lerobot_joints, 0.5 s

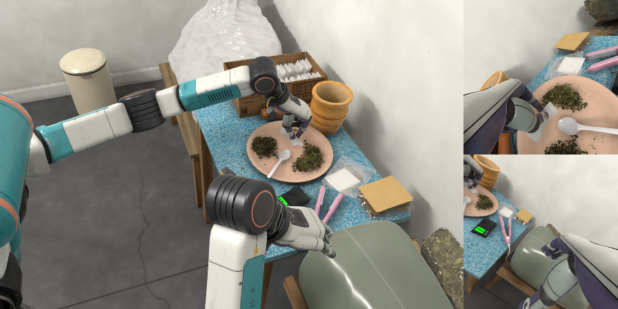R joints 95 33 -36 105 53 -115 43, 624 -171 920, 0 0 -100, 100 0 0, 93, tips 15 -10 122, 21 103 119, 4 105 123, -13 105 119, -28 101 98. L joints 100 24 -54 49 58 -74 6, 824 215 787, -4 1 -100, -98 19 4, 0, tips 17 -48 121, 16 -62 122, 6 -38 83, -8 -28 64, -17 -31 56. Torso joints 130. Camera 412 -453 1506, 22 65 -72, 95 -31 1
{"right_j1.pos": 94.6, "right_j2.pos": 33.3, "right_j3.pos": -36.2, "right_j4.pos": 105.0, "right_j5.pos": 52.7, "right_j6.pos": -115.3, "right_j7.pos": 43.2, "right_grip.pos": 100, "right_thumb_x.pos": 14.8, "right_thumb_y.pos": -9.7, "right_thumb_z.pos": 122.0, "right_index_x.pos": 21.3, "right_index_y.pos": 103.4, "right_index_z.pos": 119.1, "right_middle_x.pos": 3.9, "right_middle_y.pos": 105.1, "right_middle_z.pos": 122.9, "right_ring_x.pos": -12.6, "right_ring_y.pos": 105.4, "right_ring_z.pos": 119.5, "right_little_x.pos": -28.4, "right_little_y.pos": 101.5, "right_little_z.pos": 98.4, "left_j1.pos": 99.7, "left_j2.pos": 24.0, "left_j3.pos": -53.5, "left_j4.pos": 48.6, "left_j5.pos": 57.6, "left_j6.pos": -74.5, "left_j7.pos": 6.1, "left_grip.pos": 0, "left_thumb_x.pos": 17.3, "left_thumb_y.pos": -47.9, "left_thumb_z.pos": 121.4, "left_index_x.pos": 16.1, "left_index_y.pos": -61.5, "left_index_z.pos": 121.9, "left_middle_x.pos": 6.3, "left_middle_y.pos": -37.8, "left_middle_z.pos": 83.2, "left_ring_x.pos": -7.7, "left_ring_y.pos": -28.2, "left_ring_z.pos": 64.1, "left_little_x.pos": -16.7, "left_little_y.pos": -31.0, "left_little_z.pos": 56.3, "t1.pos": 129.9}

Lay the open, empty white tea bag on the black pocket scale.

{"right_j1.pos": 94.6, "right_j2.pos": 33.3, "right_j3.pos": -36.2, "right_j4.pos": 105.1, "right_j5.pos": 52.7, "right_j6.pos": -115.3, "right_j7.pos": 43.2, "right_grip.pos": 100, "right_thumb_x.pos": 14.8, "right_thumb_y.pos": -9.7, "right_thumb_z.pos": 122.0, "right_index_x.pos": 21.3, "right_index_y.pos": 103.4, "right_index_z.pos": 119.1, "right_middle_x.pos": 3.9, "right_middle_y.pos": 105.1, "right_middle_z.pos": 122.9, "right_ring_x.pos": -12.6, "right_ring_y.pos": 105.3, "right_ring_z.pos": 119.5, "right_little_x.pos": -28.4, "right_little_y.pos": 101.5, "right_little_z.pos": 98.4, "left_j1.pos": 100.6, "left_j2.pos": 22.4, "left_j3.pos": -57.2, "left_j4.pos": 65.8, "left_j5.pos": 52.8, "left_j6.pos": -83.7, "left_j7.pos": 29.0, "left_grip.pos": 1, "left_thumb_x.pos": 22.0, "left_thumb_y.pos": -85.8, "left_thumb_z.pos": 93.4, "left_index_x.pos": 23.1, "left_index_y.pos": -24.9, "left_index_z.pos": 103.2, "left_middle_x.pos": 6.5, "left_middle_y.pos": -36.2, "left_middle_z.pos": 80.3, "left_ring_x.pos": -7.9, "left_ring_y.pos": -28.4, "left_ring_z.pos": 62.8, "left_little_x.pos": -16.5, "left_little_y.pos": -30.9, "left_little_z.pos": 57.8, "t1.pos": 129.7}
